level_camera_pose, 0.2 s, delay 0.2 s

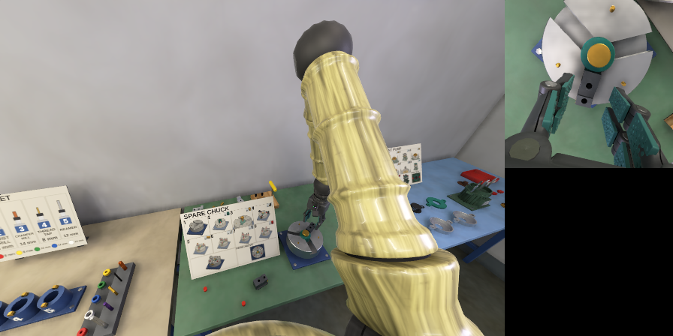R 297 682 537, -1 100 0, -70 -1 71, 50. Base. Camera 833, 0 57 82, 100 0 0
R574670384499600500430499571050 B500500500

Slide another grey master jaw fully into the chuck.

R569670379499600500431499572050
